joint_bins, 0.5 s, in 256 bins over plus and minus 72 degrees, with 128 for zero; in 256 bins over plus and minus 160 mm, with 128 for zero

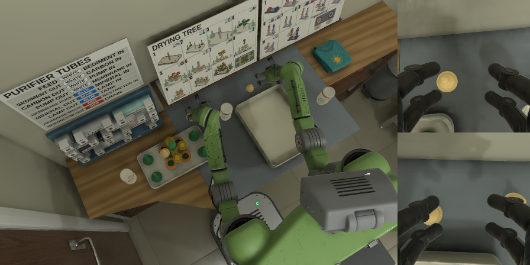R joints 18 5 65 33 38 -90 94, 675 -343 91, 50 4 -87, 7 -100 0, 52, tips 18 -34 147, 18 34 146, -18 33 146, -18 -34 147. L joints -17 2 54 56 22 -93 128, 664 45 104, 56 -6 -83, -11 -99 0, 52, tips 18 34 147, 18 -34 147, -18 -34 146, -18 34 146. Torso joints 739. Base. Camera 159 299 1397, 29 -15 -95, -47 -88 -1

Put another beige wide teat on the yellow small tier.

116 135 125 120 118 127 147 106 128 128 128 128 128 128 128 128 128 128 128 128 133 149 119 106 132 121 135 106 128 128 128 128 128 128 128 128 128 128 128 128 128 128 128 128
